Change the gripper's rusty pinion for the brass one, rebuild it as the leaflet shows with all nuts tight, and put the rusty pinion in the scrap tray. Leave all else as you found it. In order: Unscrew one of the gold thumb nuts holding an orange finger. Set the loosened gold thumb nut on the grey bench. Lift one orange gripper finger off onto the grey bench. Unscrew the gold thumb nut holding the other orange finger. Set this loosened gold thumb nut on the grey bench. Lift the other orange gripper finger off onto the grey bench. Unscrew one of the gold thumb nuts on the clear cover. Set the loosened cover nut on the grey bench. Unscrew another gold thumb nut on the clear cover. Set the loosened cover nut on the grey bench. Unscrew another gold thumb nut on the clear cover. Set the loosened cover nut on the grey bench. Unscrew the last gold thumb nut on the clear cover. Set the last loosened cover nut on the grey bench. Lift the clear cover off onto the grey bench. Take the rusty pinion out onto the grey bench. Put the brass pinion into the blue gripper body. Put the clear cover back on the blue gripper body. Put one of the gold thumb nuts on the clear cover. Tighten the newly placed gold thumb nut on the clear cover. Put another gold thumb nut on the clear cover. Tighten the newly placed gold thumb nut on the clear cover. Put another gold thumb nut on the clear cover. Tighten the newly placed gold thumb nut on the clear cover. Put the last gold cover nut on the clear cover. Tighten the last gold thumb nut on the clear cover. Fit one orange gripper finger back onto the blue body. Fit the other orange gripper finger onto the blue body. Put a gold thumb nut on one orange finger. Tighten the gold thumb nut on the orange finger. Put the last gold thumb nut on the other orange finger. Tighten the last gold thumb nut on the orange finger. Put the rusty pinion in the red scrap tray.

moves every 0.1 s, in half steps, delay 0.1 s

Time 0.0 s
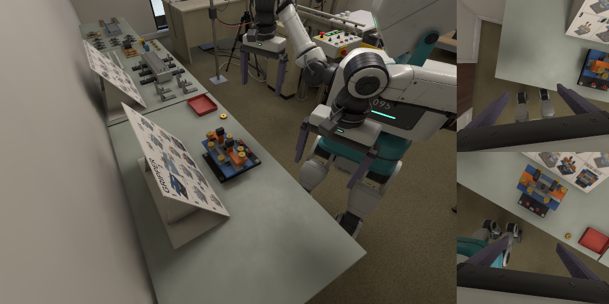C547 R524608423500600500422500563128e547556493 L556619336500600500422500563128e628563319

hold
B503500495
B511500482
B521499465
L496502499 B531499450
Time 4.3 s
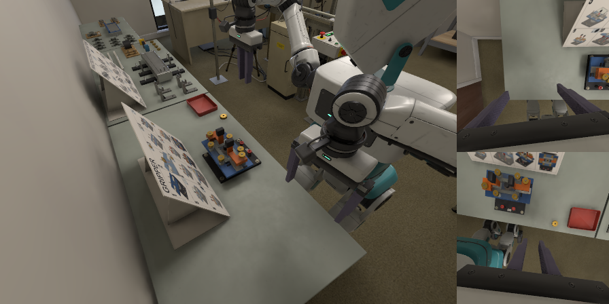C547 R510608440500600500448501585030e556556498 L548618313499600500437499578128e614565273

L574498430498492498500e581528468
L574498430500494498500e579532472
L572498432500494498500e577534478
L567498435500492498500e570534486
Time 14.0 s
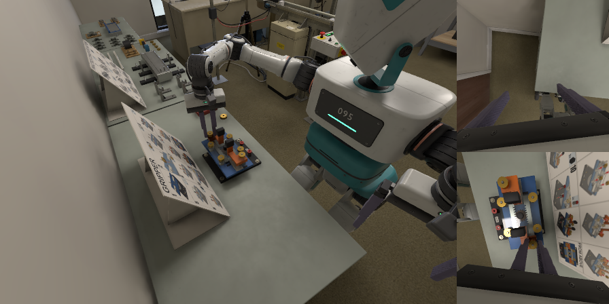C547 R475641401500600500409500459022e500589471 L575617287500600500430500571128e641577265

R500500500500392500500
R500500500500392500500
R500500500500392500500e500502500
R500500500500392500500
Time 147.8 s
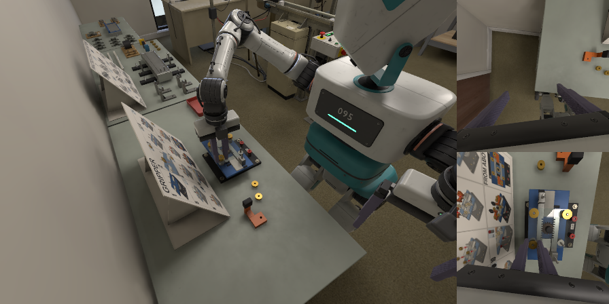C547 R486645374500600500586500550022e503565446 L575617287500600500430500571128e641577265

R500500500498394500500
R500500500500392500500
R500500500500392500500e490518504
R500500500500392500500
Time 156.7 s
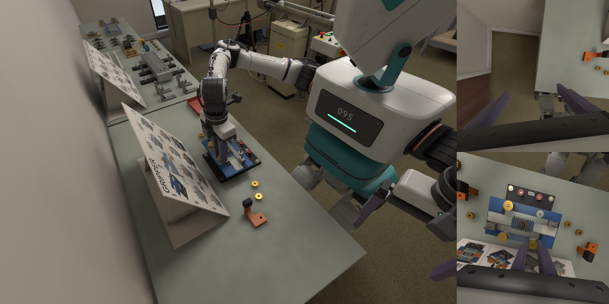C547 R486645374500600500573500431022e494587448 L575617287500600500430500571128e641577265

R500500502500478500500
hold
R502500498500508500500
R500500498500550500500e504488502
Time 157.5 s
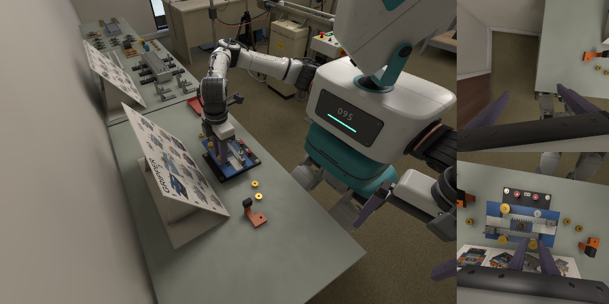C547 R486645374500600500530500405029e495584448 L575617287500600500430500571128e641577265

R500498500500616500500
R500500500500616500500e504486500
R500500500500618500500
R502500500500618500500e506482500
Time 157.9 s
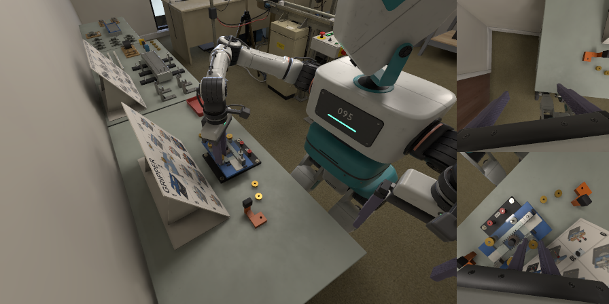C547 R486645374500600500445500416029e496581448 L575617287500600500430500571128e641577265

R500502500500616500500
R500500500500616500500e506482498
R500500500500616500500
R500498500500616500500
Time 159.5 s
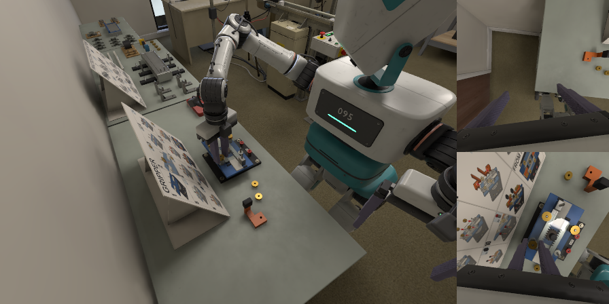C547 R486645374500600501582500557029e503565445 L575617287500600500430500571128e641577265

R500500500498524500500
R500500500
hold
R500500500500500500471
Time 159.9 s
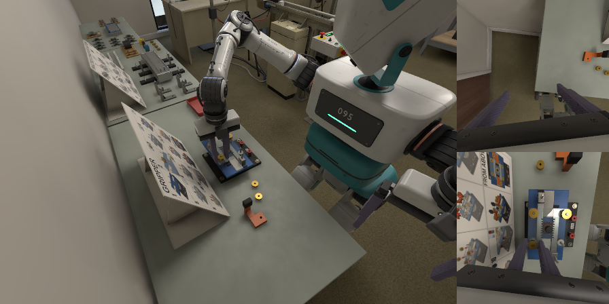C547 R486645374500600500592500539029e504564446 L575617287500600500430500571128e641577265

R500500500
hold
hold
hold
hold
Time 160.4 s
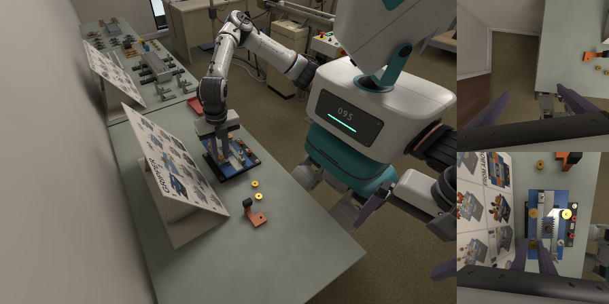C547 R486645374500600500592500539023e504564446 L575617287500600500430500571128e641577265

R500500500500492500500
R500500500500452500500
R500500500500412500500e492514504
R502500500500394500500
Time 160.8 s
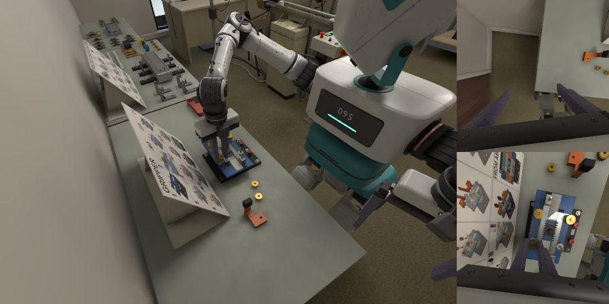C547 R486645374500600500574500568023e503566446 L575617287500600500430500571128e641577265

R502500500500390500500
R502500500500388500500e490520504
R502500500500388500500
R502500500500388500500
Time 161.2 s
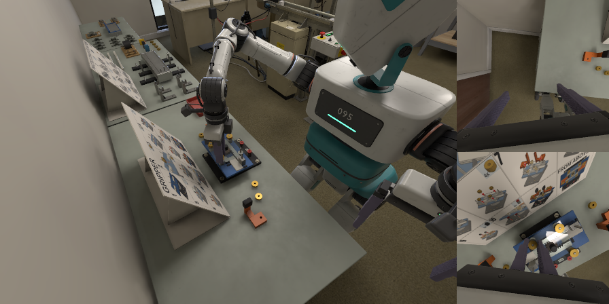C547 R486645374500600500488500599023e500571447 L575617287500600500430500571128e641578265

R502500500500390500500e492516504
R502500502500390500500
R502500502500388500500
R502500502500388500500e494516502
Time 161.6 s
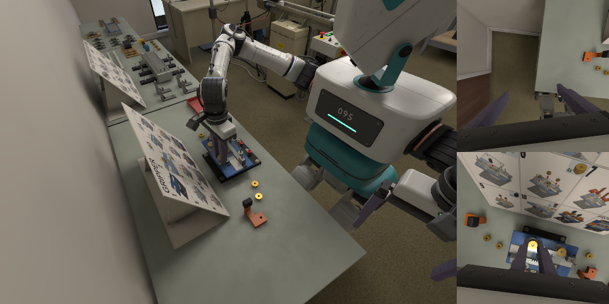C547 R486645374500600500424500565023e498575448 L575617287500600500430500571128e641577265

R502500502500390500500
R502500502500390500500e494514500
R500500502500390500500
R500500502500388500500e494514500
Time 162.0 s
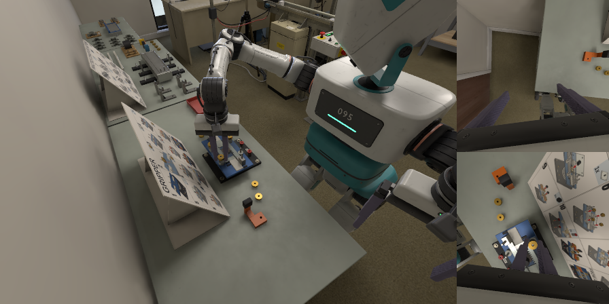C547 R486645373500600500401500488023e497579448 L575617287500600500430500571128e641577265

R500500502500388500500
R500500502500390500500
R500500502500390500500e496510498
R500500502500390500500
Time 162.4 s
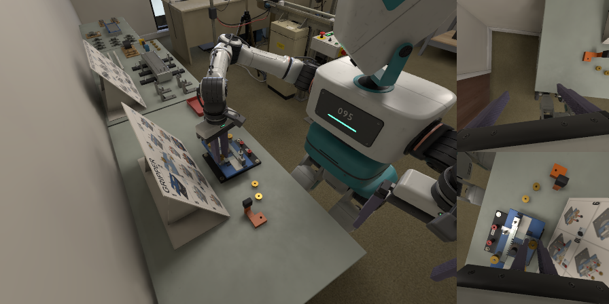C547 R486645374500600500443500418023e496582448 L575617287500600500430500571128e641577265

R500500502500390500500
R500500502500390500500e496512496
R500500500500388500500
R500498500500386500500e498508498
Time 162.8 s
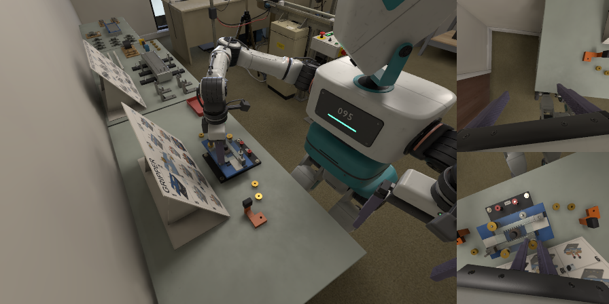C547 R486644374500600500524500403023e495585448 L575617287500600500430500571128e641577265

R500496500500386500500
R500494500500386500500
R500496500500394500500e498506500
R500496500500434500500
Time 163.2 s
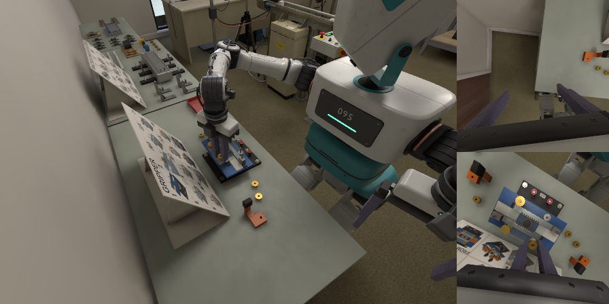C547 R486644374500600501588500453023e494587448 L575617287500600500430500571128e641577265

R500498498498476500500
hold
R500500500500500500500
R500498500
R500490500
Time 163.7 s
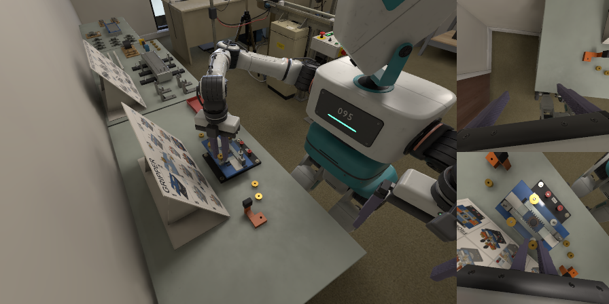C547 R486643374500600500593500463023e494587448 L575617287500600500430500571128e641577265

R500478500
R500470500
R502468498500506500500
R510474482500536500500
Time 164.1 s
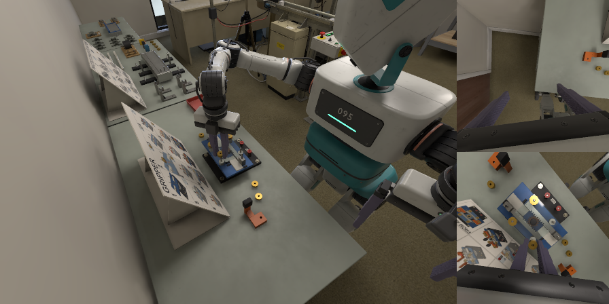C547 R486638374500600500592500462023e495584447 L575617287500600500430500571128e641577265

R519484466500568500500e505476468
R523496456502586500500e507476462
R527506455500594500500e505482460
R527514455500596502500e505486460
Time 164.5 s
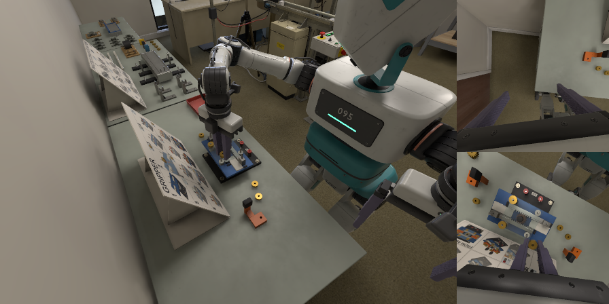C547 R491636366500600501561500421023e496580439 L575617287500600500430500571128e641577265

R527518453498598502500e507486460
R527522453498598500500e507490458
R525522455498598500500e507494458
R521528462500598500500e507496464
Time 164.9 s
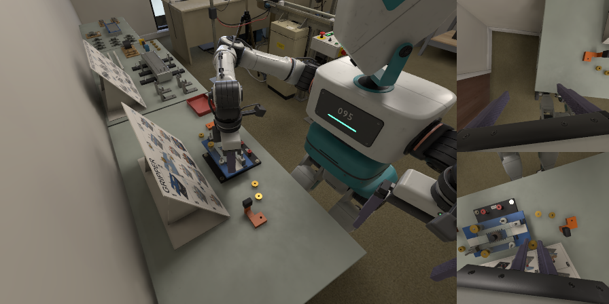C547 R497640356500600500492500400023e497578430 L575617287500600500430500571128e641577265

R517534470500598500500e507496472
R510544482498598500500e504498482
R506552492498598500500e500504492
R502556496498598500500e498508494
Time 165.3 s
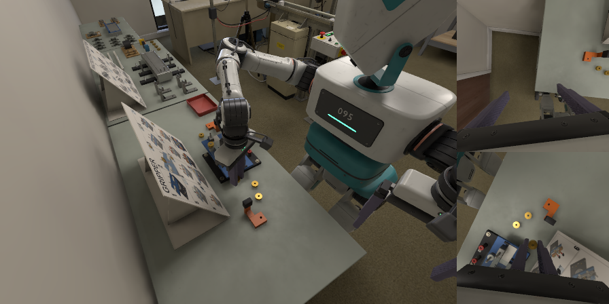C547 R500649350500600500426500432023e498577425 L575617287500600500430500571128e641577265

R500554498500592500500e498508492
R502544498500576500500e498506492
R502534498500558500500e500502494
R500526500500532500500e498506498
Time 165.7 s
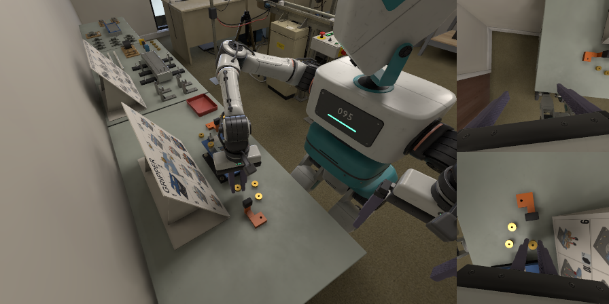C547 R500659350500600500401500489023e498579423 L575617287500600500430500571128e641577265

R500520500e498508498
R500516500
R500516500500500500511
R498510500
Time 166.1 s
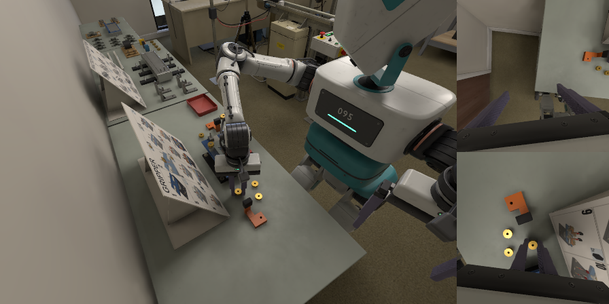C547 R500664350500600500400500498023e498580423 L575617287500600500430500571128e641577265

hold
hold
hold
hold
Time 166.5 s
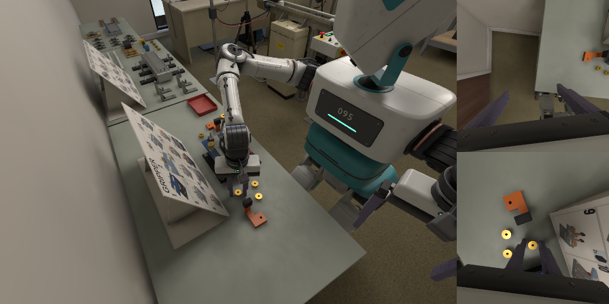C547 R500665350500600500400500498034e497581423 L575617287500600500430500571128e641577265

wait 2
R500480500
R502464500
R500470502
R500482500500506500500
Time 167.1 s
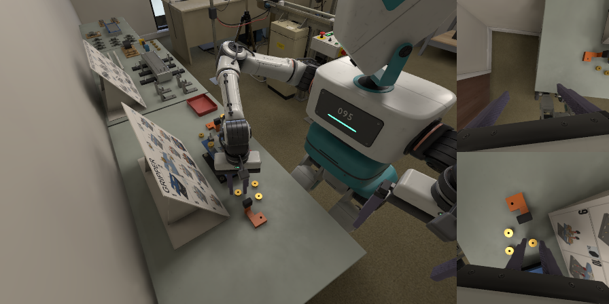C547 R500659350500600500400500499034e498579424 L575617287500600500430500571128e641577265

R498468502500538500500
R498446504500574500500e516460508
R496432508500594500500e520450512
R492434516500602500500e520454518
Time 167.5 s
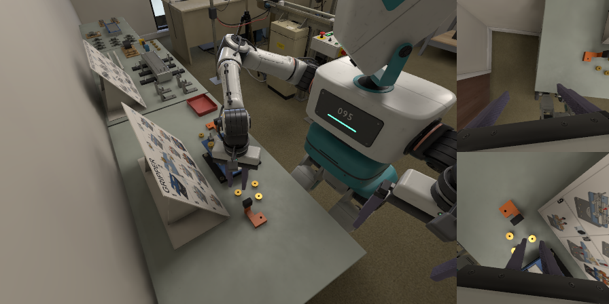C547 R499649351500600500410500544034e501571425 L575617287500600500430500571128e641577265

R481450534500606500500e515462532
R471464549500606500500e511470546
R467474559500604498500e511474554
R465480565500604498500e511476556
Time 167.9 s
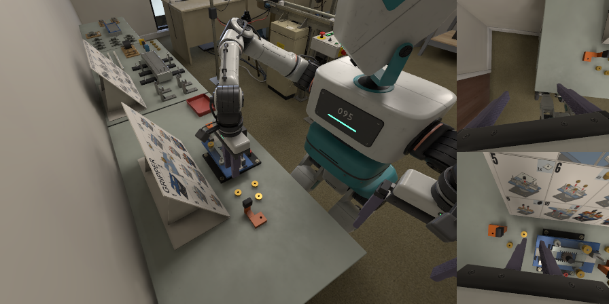C547 R494640361500600500469500595034e504564435 L575617287500600500430500571128e641577265

R463486565500606500500e513480556
R463488567500606500500e507494556
R460490567502604500500e501504556
R460490567502604500500e497516556
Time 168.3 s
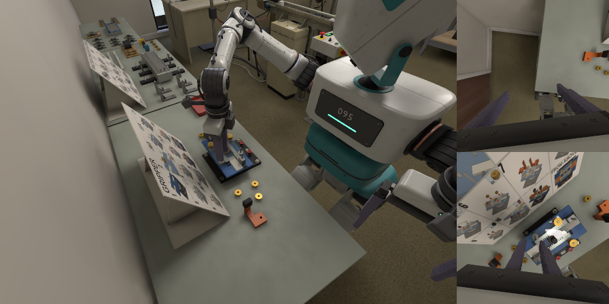C547 R485637375500600500547500588034e505562448 L575617287500600500430500571128e641577265

R462496567500604500500e493526556
R465500563500600500500e497524552
R471506551500584500500
R479512538502562500500
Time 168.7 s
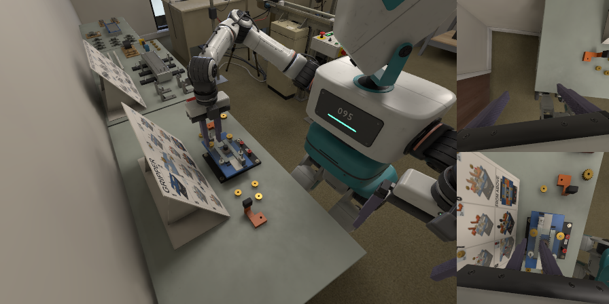C547 R478637389500600499594500535034e505567459 L575617287500600500430500571128e641577265

R488520520502534500500
R496524506
R500528500
R500526500
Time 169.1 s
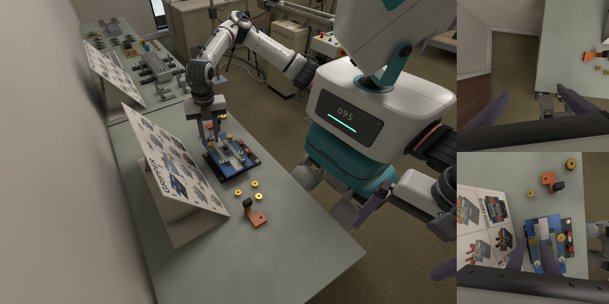C547 R476642391500600500598500520034e504569461 L575617287500600500430500571128e641577265

R500516500
hold
hold
R500500500500500500466
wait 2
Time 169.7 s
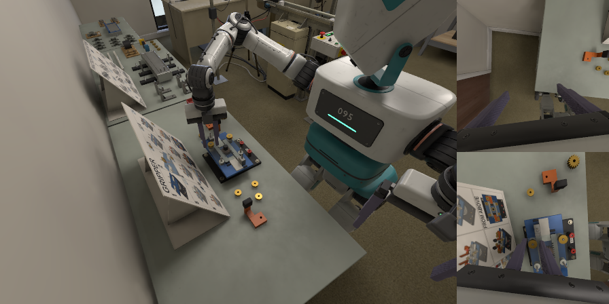C547 R476644391500600500598500520034e504569461 L575617287500600500430500571128e641577265

hold
hold
hold
R500500500500492500500
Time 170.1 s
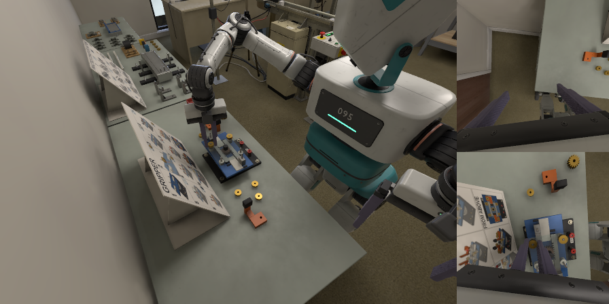C547 R476644391500600500598500520022e504569461 L575617287500600500430500571128e641577265

R500500498500454500500
R500500500500414500500e488528508
R500500500500394500500
R500500500500390500500
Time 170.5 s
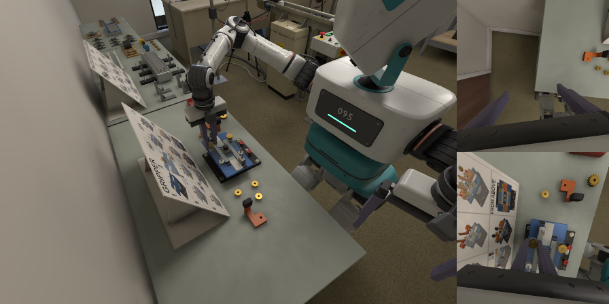C547 R476644391500600500574500567022e502574462 L575617287500600500430500571128e641577265

R500500500500392500500e494514502
R502500500500392500500
R502500500500392500500
R502500500500392498500e496510500
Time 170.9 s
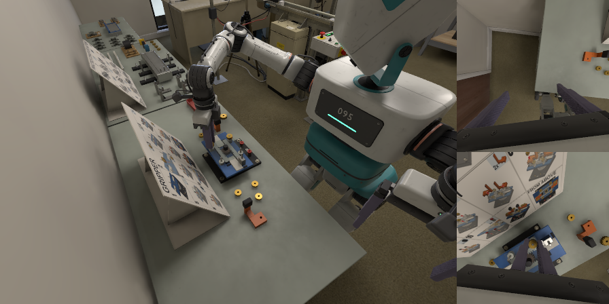C547 R476644391499600500501500600022e500578463 L575617287500600500430500571128e641577265

R502500500502392498500
R502500500502392500500
R502500500500392500500e496510502
R502500502500392500500
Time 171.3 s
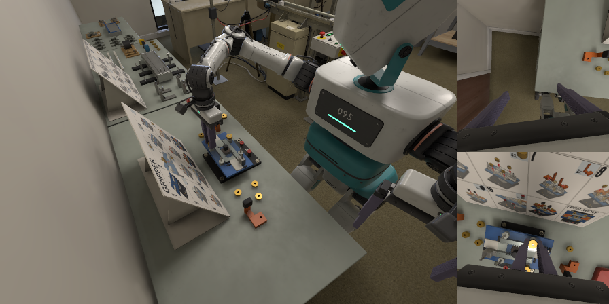C547 R476644391500600500421500561021e500580463 L575617287500600500430500571128e641577265

R500500502500392500500
R500500502502392500500e498508500
R500500502502392500500
R500500502500392500500e500500500
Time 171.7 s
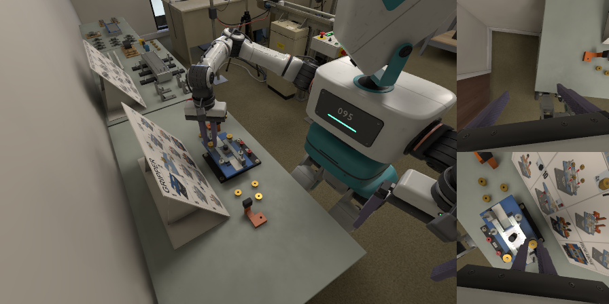C547 R476644391500600500400500494021e499582462 L575617287500600500430500571128e641578265

R500500502500394500500
R500500502500394500500
R500500502500392500500e498506500
R500500502500392502500
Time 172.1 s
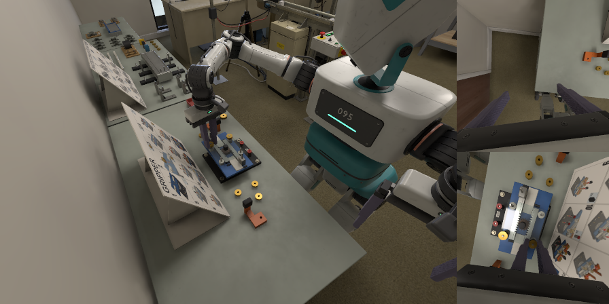C547 R476644391500600500436500423021e498583463 L575617287500600500430500571128e641577265

R498500500500392502500
R498500500500392500500e498504498
R498500500500392500500
R498500500500392502500
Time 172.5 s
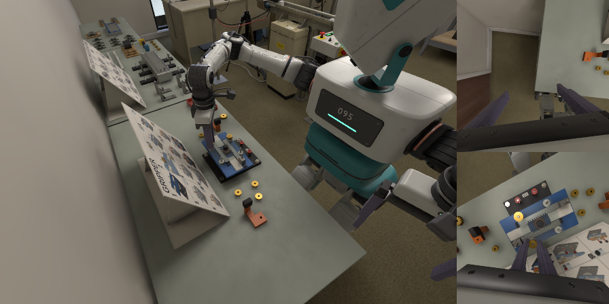C547 R477644391500600500522500403021e498585463 L575617287500600500430500571128e641577265

R498500500500392502500
R498500500500400500510e498504498
R498500500500438500507
R498500500500478502500
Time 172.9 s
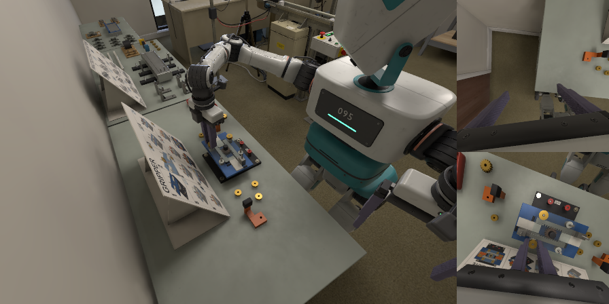C547 R476644391500600500571500430021e497586463 L575617287500600500430500571128e641577265

hold
R500500500500508500500
R502500500500548500500
R502500500500592500500
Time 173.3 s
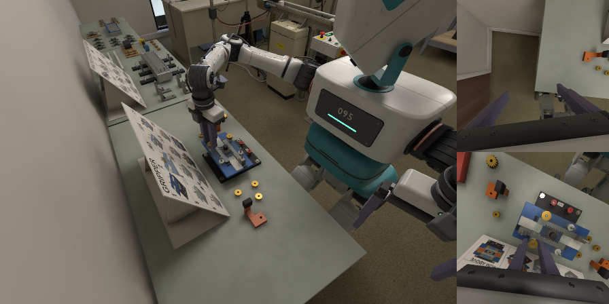C547 R476644391500600500553500415028e497586463 L575617287500600500430500571128e641577265

R500500500500612500500e504488500
R500500500500616500500
R500500498500616500500
R500500498500616500500e504486500
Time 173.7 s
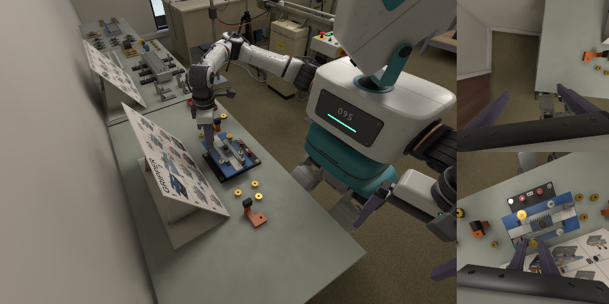C547 R476644391500600500480500402028e498585463 L575617287500600500430500571128e641577265

R500500500500616500500
R500500500500616500500
R500500500500616500500e504490500
R500500500500614500500
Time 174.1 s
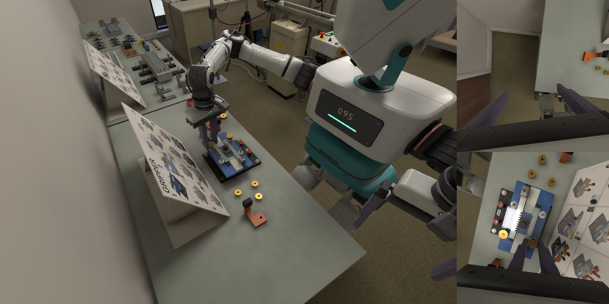C547 R476644391500600500412500453028e499582462 L575617287500600500430500571128e641577265

R500500500500614500500
R500500500500616500500e504486500
R500500500500616500500
R500500500500616500500e506486500
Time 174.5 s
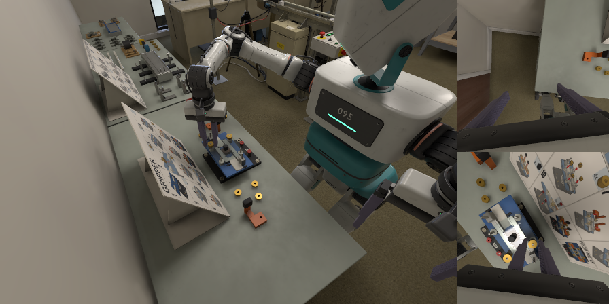C547 R476644391500600500407500538028e499579462 L575617287500600500430500571128e641577265

R500502500500616500500
R500498500500616500500e506486500
R500498500500616500500
R500500500500614500500e506484500
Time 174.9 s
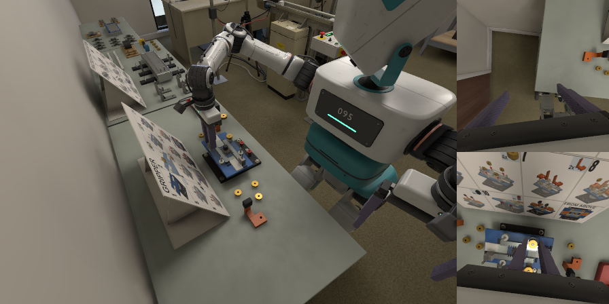C547 R476644391500600500470500595028e501577462 L575617287500600500430500571128e641577265

R500502500498614500500
R500500500498616500500
R502500500500616500500e508482496
R500500500500616500500
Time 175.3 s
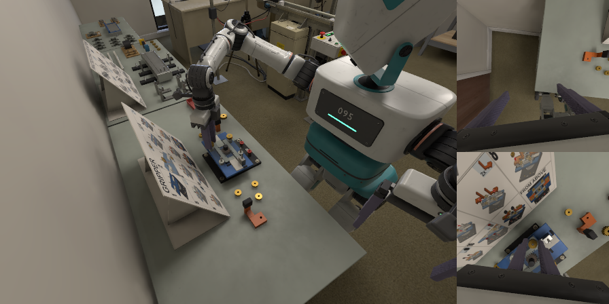C547 R476644391500600500554500584028e502573462 L575617287500600500430500571128e641577265

R500498500500616500500
R500500500500608500500e508482496
R500500500500566500500
R500500500500522500500
